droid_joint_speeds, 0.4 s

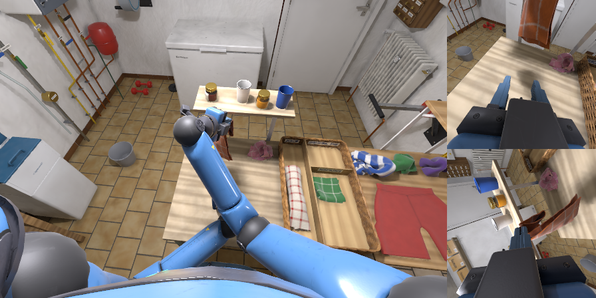R joints -46 30 104 -52 -102 134, 569 45 432, 74 -35 -57, -52 24 -82, 2. L joints -48 -12 107 -54 -67 69, 454 46 176, 84 17 -51, 20 -98 0, 46. Torso joints 801. Base. Head 6 54. Camera 103 7 917, 58 6 -81, 10 -99 0

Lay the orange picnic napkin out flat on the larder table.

[-0.06, 0.14, -0.25, -0.10, -0.06, 0.19, 0.97, -0.17, 0.36, -0.42, -0.37, -0.47, 0.46, 0.51, 0.000, 0.000, 0.000, 0.000, 0.00, 0.00]
